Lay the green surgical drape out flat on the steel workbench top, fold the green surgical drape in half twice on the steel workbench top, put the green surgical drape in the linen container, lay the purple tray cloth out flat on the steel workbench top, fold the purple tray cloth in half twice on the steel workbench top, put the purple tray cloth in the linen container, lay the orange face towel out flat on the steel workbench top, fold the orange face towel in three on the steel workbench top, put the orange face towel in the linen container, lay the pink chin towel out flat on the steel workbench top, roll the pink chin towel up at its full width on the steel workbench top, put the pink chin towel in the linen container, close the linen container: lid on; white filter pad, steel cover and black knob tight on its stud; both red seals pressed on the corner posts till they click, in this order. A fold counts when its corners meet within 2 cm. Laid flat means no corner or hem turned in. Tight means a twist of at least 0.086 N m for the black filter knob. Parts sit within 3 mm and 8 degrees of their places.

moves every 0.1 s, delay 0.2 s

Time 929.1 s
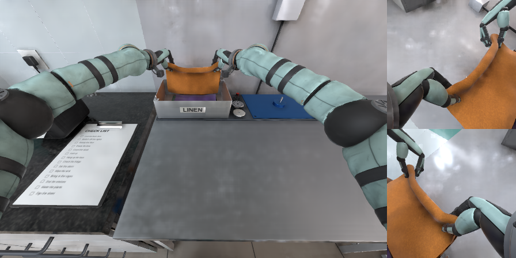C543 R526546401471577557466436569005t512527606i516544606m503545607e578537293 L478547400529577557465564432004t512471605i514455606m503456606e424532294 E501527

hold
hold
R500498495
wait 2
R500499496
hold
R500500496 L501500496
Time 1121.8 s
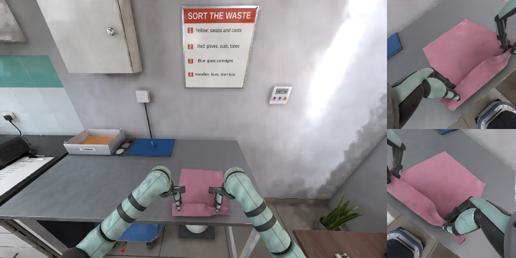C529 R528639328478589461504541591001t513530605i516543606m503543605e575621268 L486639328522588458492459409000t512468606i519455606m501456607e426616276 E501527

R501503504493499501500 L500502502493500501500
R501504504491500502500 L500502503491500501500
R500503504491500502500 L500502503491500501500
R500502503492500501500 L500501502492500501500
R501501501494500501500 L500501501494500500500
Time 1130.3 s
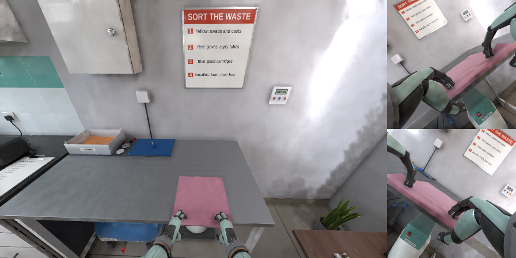C529 R528647315476585548506452588045t512511604i518568605m503568605e593627225 L491647314531585543490548413044t513489605i518432605m503432605e413626237 E501527

R500503500512499500500m501500500 L500504500512501498500m500502500e504502487
R500502500508499500500 L500503500508501498500
R500501501504500500500
hold
hold
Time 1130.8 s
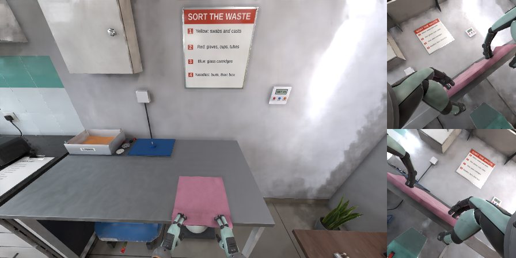C529 R528648315475571566504432573045t512511604i518568605m503568605e592627219 L491649314535571562490568427044t513489605i518432605m503431606e414627229 E501527

Lm501503499
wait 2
Rm500500501
hold
R500499501500499500500 L500499501500499500500
R501499502501498500500 L500499502
R501498504501497500500m499499500 L500498504501497500500
R501496507501496500500m499499499 L500496506501496500500
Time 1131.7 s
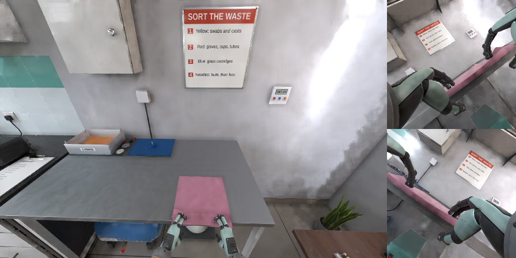C529 R528648315475570567503432573045t512511604i518568605m504569606e592627219 L491649315535570562491569428044t513489605i518432605m504432605e414627229 E501527

R502495509 L501495508501497500500
R503494509501499500500t501501500i500499500m500498499 L502494510t500499500i500501500m499501501
R503493506503500500500m500499500 L502493507503500500500t500498500m499500501
R502492502506500500500t501506500i499496500m501498500 L502491502506500499500t500493500i500504500m500501500
R502493498507500500500t500503500m500497500 L502492498507500499500t500497500m500503500
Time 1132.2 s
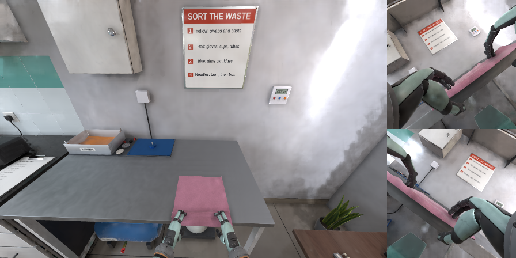C529 R528647319472569567500430571044t512511604i518568605m503567605e594626223 L491648318532569565494570429043t513489605i518433605m504434605e417628230 E501527

R501494495506500500500t500506500i500492500m500494500 L501493496507500500500t500495500i500506500m500507500
R500495495504500500500t500509500i500489500m500489500 L501495496505500500500t500491500i500510500m500511500
R500497497503500500500t500503500i500499500m500499500 L500498497t500496500i500502500m500501500
Rt500499500i500499500m500499500 L500499498t500501500i500501500m500501500
Rt500502500i500496500m500497500 Lt500498500i500504500m500503500
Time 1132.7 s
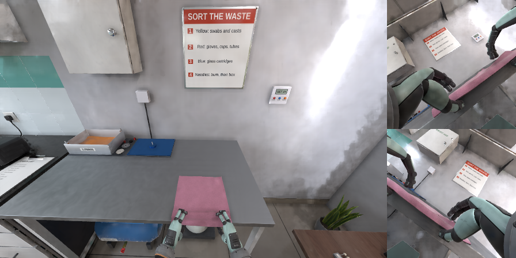C529 R529643318472562574500423564031t513517605i518560605m503561605e594626221 L492644318532561572494577437030t513483605i517439605m503441606e418629229 E501527

Rt500504500i500495500 Lt500496499i500504499m500503499
Ri500495500m500495500 Lt500499500i500501500m500501500
Rm500499500 Lt500496500i500502500m500502500
Rt500508498i500494498m500497499 Lt500494499i500504499m500502499
Rt500502500i500499500m500499500 Lt501487497i500509498m500505499
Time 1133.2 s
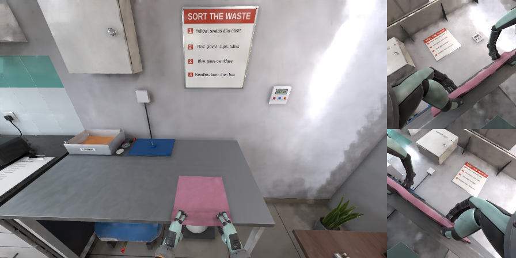C529 R529643318472561575500422563020t513522605i518554605m503555605e594626220 L492644318532561572494577437022t513479604i518443605m503444605e418629228 E501527

R500498499t500504500i500496500m500495500 Lt500497500i500504500m500505500
R500498498 L500498498t500499501i500502501
Rt500503500i500496500m500495500 Lt499501501i500501501m500504500
Rt500504500i500495500m500495500 Lt500498500i500504500m500505500
Rm500495500 L499499499t500496500i500505500
